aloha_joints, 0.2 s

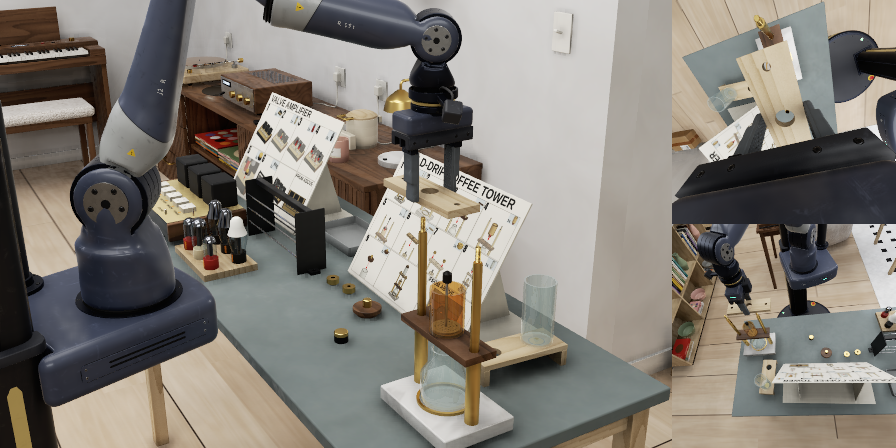R joints 45 29 75 0 76 60, 395 -328 364, 0 0 -100, -97 25 0, 55. Torso joints 573. Base. Camera -497 -1098 762, 63 69 -36, 73 -68 -2
[0.778, 0.508, 1.315, 0.007, 1.318, 1.042, 0.50, 0.573, 0.000, 0.000, 0.000]

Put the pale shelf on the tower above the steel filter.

[0.841, 0.563, 1.263, 0.003, 1.313, 0.981, 0.41, 0.573, 0.000, 0.000, 0.000]
